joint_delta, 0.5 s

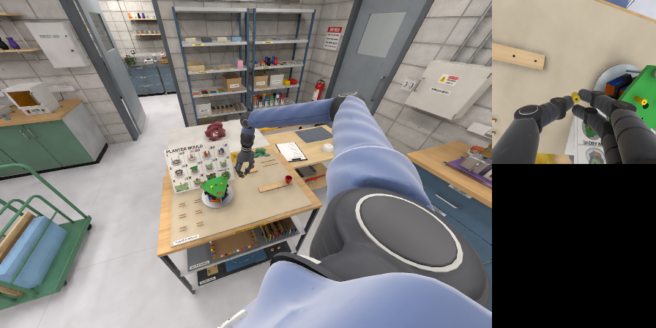R joints 88 68 -106 95 -69 2 41, 700 -560 1018, 1 10 -99, 24 97 10, 0, tips 0 -11 176, 15 16 178, -15 7 177. Torso joints 927. Base. Camera 119 -67 1751, 57 -50 -65, -66 -75 0

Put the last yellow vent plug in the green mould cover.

R511401540479470513679499t500504498i500494498m500500500 B500500500
